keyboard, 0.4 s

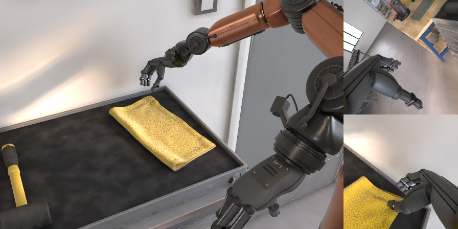R -63 627 1065, -40 85 -35, -65 1 76, 34, tips 13 16 104, 18 63 105, 4 63 105, -10 63 102. L 108 430 361, 0 100 0, 88 0 47, 81, tips 13 10 103, 18 -89 104, 3 -89 105, -11 -90 102. Camera 1661, 1 57 82, 100 -2 0

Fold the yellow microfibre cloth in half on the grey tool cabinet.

R> d25 r49 s22 i10 q1 l12 z47 thumb 0 -14 -1 index 0 14 -1 middle 0 16 1 ring 0 20 -1
